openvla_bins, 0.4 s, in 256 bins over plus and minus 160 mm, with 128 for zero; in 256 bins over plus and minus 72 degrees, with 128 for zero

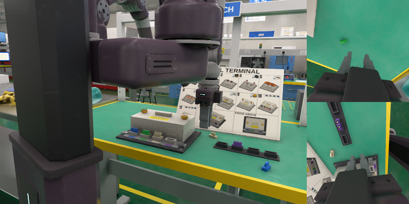R 175 73 723, -1 98 21, -51 18 -84, 17. L -24 -42 1152, -2 98 21, -99 -5 13, 39. Base. Camera 308, 2 -98 -21

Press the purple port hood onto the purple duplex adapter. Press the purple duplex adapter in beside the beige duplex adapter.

128 128 128 128 128 128 47 128 128 128 128 128 128 105 204 134 111
